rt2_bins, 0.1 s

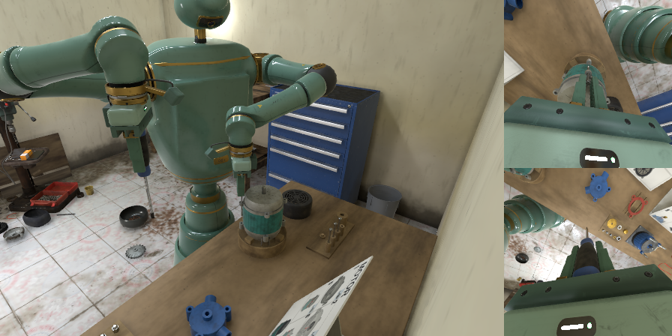R 425 -332 413, 0 0 -100, 87 -49 0, 29. L 348 -50 206, 1 -1 -100, -88 47 -1, 10. Base. Camera 971 -456 676, -72 52 -47, 58 82 1

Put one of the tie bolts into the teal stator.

0 128 128 128 128 128 128 211 128 128 124 128 128 128 255 128 128 128
